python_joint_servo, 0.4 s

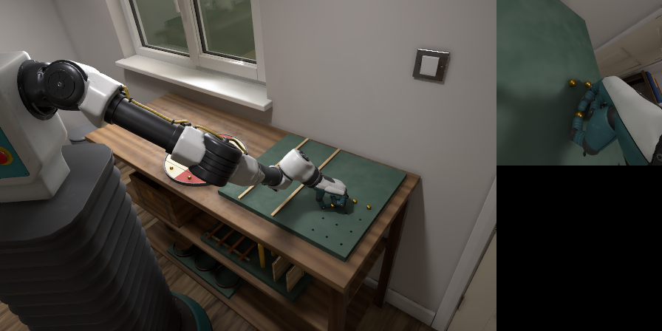R joints -29 56 60 17 -42 86, 118 -773 19, -20 -9 -98, 17 -98 5, 3, tips 18 33 106, 18 58 108, 6 44 68, -10 41 61, -21 40 55. Torso joints 460. Base. Camera -663 -584 814, 79 7 -60, 0 -99 -11
arm.servo_j([-0.514, 0.986, 1.043, 0.299, -0.733, 1.507])
arm.gripper.move(0.003)
arm.move_thumb(0.018, 0.033, 0.106)
arm.move_index(0.018, 0.058, 0.108)
arm.move_middle(0.006, 0.044, 0.068)
arm.move_ring(-0.010, 0.041, 0.061)
arm.move_little(-0.021, 0.040, 0.055)
torso.move(0.460)
base.move(0.000, 0.000, 0.000)

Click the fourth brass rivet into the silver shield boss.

arm.servo_j([-0.493, 0.979, 1.023, 0.301, -0.727, 1.486])
arm.gripper.move(0.000)
arm.move_thumb(0.018, 0.036, 0.105)
arm.move_index(0.018, 0.053, 0.106)
arm.move_middle(0.006, 0.044, 0.065)
arm.move_ring(-0.011, 0.042, 0.059)
arm.move_little(-0.021, 0.040, 0.053)
